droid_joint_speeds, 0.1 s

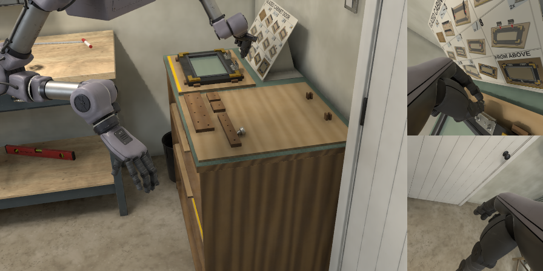R joints -42 14 136 0 -58 8, 257 -318 173, -1 -10 -100, 100 5 -2, 96, tips 15 -12 123, 26 105 124, 5 106 125, -16 106 122, -40 102 103. L joints -60 63 87 11 -57 128, 64 737 107, -22 12 -97, 3 -99 -13, 0, tips 15 -37 124, 21 -54 126, 5 -44 68, -12 -41 61, -27 -38 55. Torso joints 678. Base. Camera 897 -1041 843, -44 74 -51, 87 49 -4

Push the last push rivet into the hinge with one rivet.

[-0.01, 0.02, 0.00, 0.00, 0.00, 0.01, 0.00, 0.000, 0.000, 0.000, 0.000, 0.000, 0.000, 0.000, 0.000, 0.000, 0.000, 0.000, 0.000, 0.000, 0.000, 0.000, -0.07, 0.02, -0.37, 0.50, 0.30, 0.31, 1.00, 0.000, 0.000, 0.000, 0.000, 0.000, 0.000, 0.000, 0.000, 0.000, 0.000, 0.000, 0.000, 0.000, 0.000, 0.000, -0.001, 0.000, 0.000, 0.00]
